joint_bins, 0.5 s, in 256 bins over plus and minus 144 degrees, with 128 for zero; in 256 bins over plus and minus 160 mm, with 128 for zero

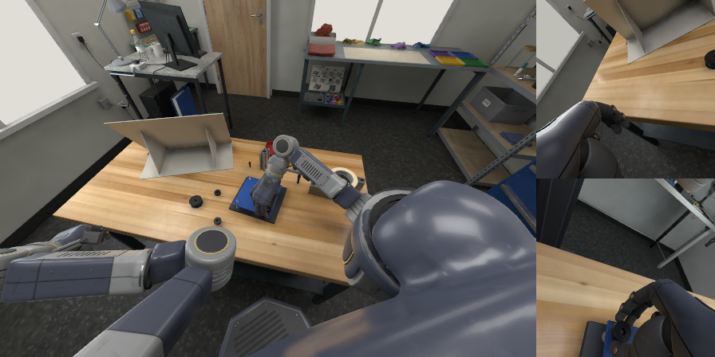R joints 58 47 -70 88 83 -103 -86, 397 -205 865, 0 0 -100, -38 93 0, 23, tips 15 25 125, 24 63 126, 7 64 126, -10 40 66, -22 39 60. L joints -46 64 86 117 -34 -89 -63, 462 259 942, 0 0 -100, -100 0 0, 73, tips 15 -3 125, 24 -91 126, 6 -91 126, -10 -40 66, -21 -39 60. Torso joints 580. Base. Head -30 50. Camera 101 -40 1437, 56 -32 -76, -50 -87 0

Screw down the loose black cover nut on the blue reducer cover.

129 131 124 128 131 131 128 16 129 143 124 127 126 126 128 122 125 128 128 125 129 129 125 128 128 128 128 128 128 128 194 128 128 128 128 128 128 128 128 128 128 128 128 128 128 128 128 128 128 128 128 128
